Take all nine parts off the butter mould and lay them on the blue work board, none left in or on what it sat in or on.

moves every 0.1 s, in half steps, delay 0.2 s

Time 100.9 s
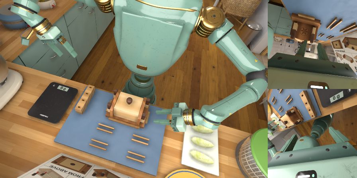C554 R442628381549587489426547548110e401589457 L541655325421557522472499404036e643612354

R578496445505484518500e517494375
R572494453501486524500
R564490458499488526500e532468393
R559488464499488528500
R549486470497490530500
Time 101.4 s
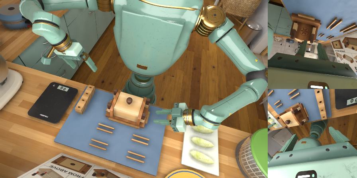C554 R463628365537593502414533539110e403592422 L541655325421557523472499404036e643612354

R541488474493492528500e541454433
R533490479493494524500
R525490485493496522500
R517494487493498518500
R512494490496500512500
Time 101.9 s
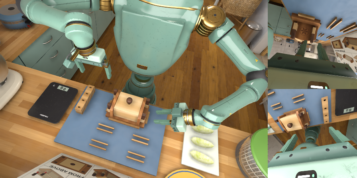C554 R475625357512599501405511530110e414580400 L541655325421557522472499404036e643611354

R506496496498500506500
R502496500
hold
hold
hold
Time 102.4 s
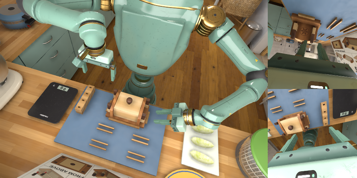C554 R478624354501600498404502529110e419576395 L541655325421557523472499404036e643611354

R510506498500500500460
R520512497500500500460
R536522491500500500460
R553532486500500500478
R563538484
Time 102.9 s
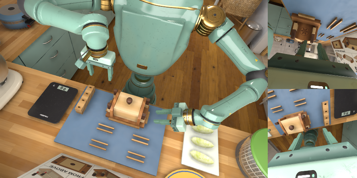C554 R481626354501600498404502529070e420577394 L541655325421557522472499404036e643611354

R567542484
R569542483498498500500
R571544483
R569544483
R567546482
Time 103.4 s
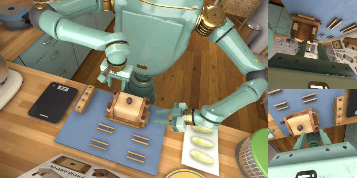C554 R498637349501600498404501528048e432582382 L541655325421557522472499404036e643611354

R553544486e545538474
R534542493
R516542497
R506538498
R500538502
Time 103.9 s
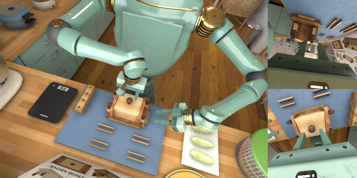C554 R512649345501600498404501528048e445590374 L541655325421557522472499404036e643612354

R500534502
R500526500
R500516500
R500508502
hold
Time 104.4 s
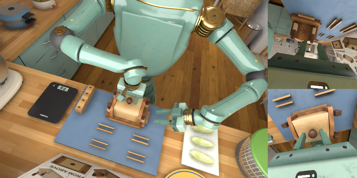C554 R512658345501600498404502528048e446597374 L541655325421557522472499404036e643612354

hold
hold
R498500500500500500460
R496500498500502500460
R498500498500502500460
R498500500500500500490
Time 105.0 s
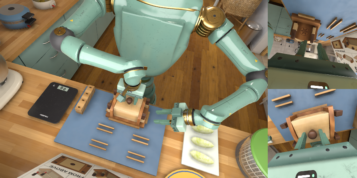C554 R511659345501600498404502528029e446598374 L541655325421557522472499404036e643612354

R500500502500500500490
R500500502500500500490
hold
R500500500
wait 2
R500498500
R498496500
R498490502
R498482502
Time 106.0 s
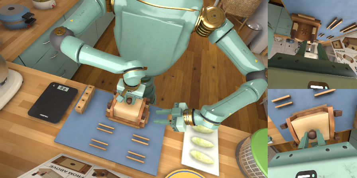C554 R511659345501600498404502529027e445598374 L541655325421557522472499404036e643612354

R500474500
R500468500e500486500
R500464502
R498464502
R498474500
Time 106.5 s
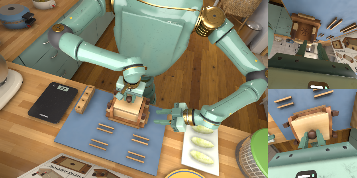C554 R511654345501600498404502529027e445595374 L541655325421557523472499404036e643612354

R500482500
hold
hold
hold
R490498498
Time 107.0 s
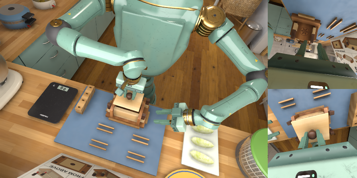C554 R511648345501600498404502529027e445590374 L541655325421557523472499404036e643612354

R476498491
R453498480
R431498471
R421498469
R421498469
